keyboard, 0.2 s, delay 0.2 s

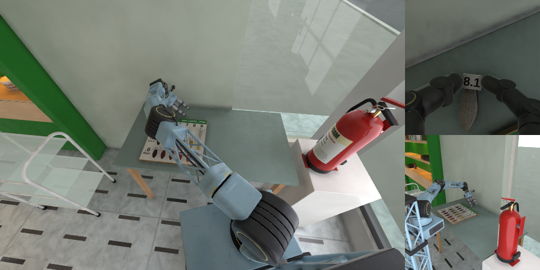R -219 868 987, 23 91 36, 84 0 -54, 23, tips 0 -25 176, 30 111 167, 0 21 178, -30 112 167. Camera 917, 0 78 62, 100 0 0

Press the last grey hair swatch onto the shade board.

> d17 r8 s24 q4 x15 thumb 0 3 -1 index 0 -5 2 middle 0 -5 -2 ring 0 -5 2
